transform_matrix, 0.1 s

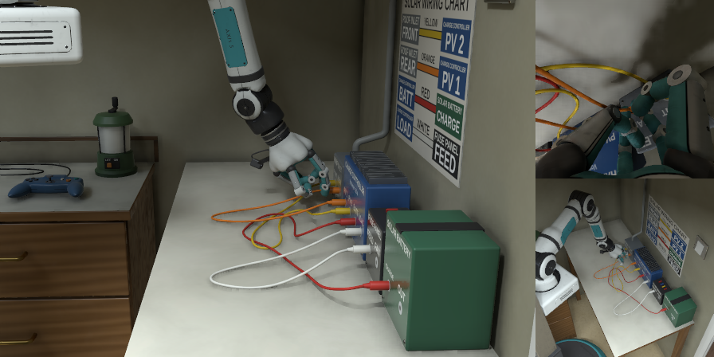R 683 72 41, 52 -23 -82, 75 -34 57, 26, tips 0 28 100, 26 -8 108, 11 14 149, -9 14 148, -25 -8 109. Base. Camera -26 -1052 456, 44 85 -28, 89 -46 0
matrix: 0.410 0.752 0.516 0.683 0.912 -0.339 -0.232 0.072 0.001 0.566 -0.825 0.041; gripper: 0.026; thumb: 0.000 0.028 0.100; index: 0.026 -0.008 0.108; middle: 0.011 0.014 0.149; ring: -0.009 0.014 0.148; little: -0.025 -0.008 0.109
base: 0.000 0.000 0.000

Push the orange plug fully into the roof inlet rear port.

matrix: 0.413 0.745 0.523 0.689 0.911 -0.340 -0.235 0.070 0.003 0.574 -0.819 0.044; gripper: 0.037; middle: 0.016 0.021 0.149; ring: -0.014 0.022 0.148
